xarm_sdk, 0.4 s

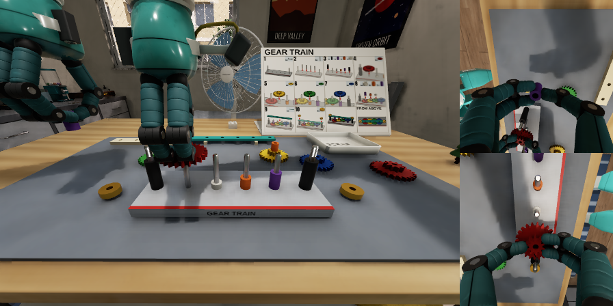R 378 63 81, 0 0 -100, -100 -8 0, 19, tips 0 -21 130, 12 15 131, -12 15 131. L 416 237 111, -12 0 -99, 99 -1 -12, 6, tips 0 14 129, 12 -10 130, -12 -9 130. Base. Head 0 26. Camera 191 0 170, 90 0 -44, 0 -100 0
right.set_servo_cartesian([378.4, 63.2, 80.6, -179.9, 0.1, -85.3])
right.set_gripper_position(129)
right.move_thumb(0.0, -21.2, 129.8)
right.move_index(11.5, 15.0, 130.7)
right.move_middle(-11.5, 14.9, 130.8)
left.set_servo_cartesian([416.5, 237.2, 111.1, -173.1, 0.0, 89.6])
left.set_gripper_position(41)
left.move_thumb(0.0, 14.1, 129.4)
left.move_index(11.5, -9.5, 130.5)
left.move_middle(-11.5, -8.6, 130.3)
base.move(0.0, 0.0, 0.0)
head.move(0.1, 25.9)

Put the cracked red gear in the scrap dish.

right.set_servo_cartesian([392.8, 33.2, 114.1, -179.9, 0.1, -89.6])
right.set_gripper_position(30)
right.move_thumb(0.0, -18.3, 128.5)
right.move_index(11.5, 12.4, 129.6)
right.move_middle(-11.5, 12.1, 129.7)
left.set_servo_cartesian([416.5, 237.4, 110.9, -173.0, 0.0, 89.6])
left.set_gripper_position(0)
left.move_thumb(0.0, 11.5, 128.2)
left.move_index(11.5, -6.7, 128.8)
left.move_middle(-11.5, -7.0, 129.5)
head.move(0.2, 25.8)
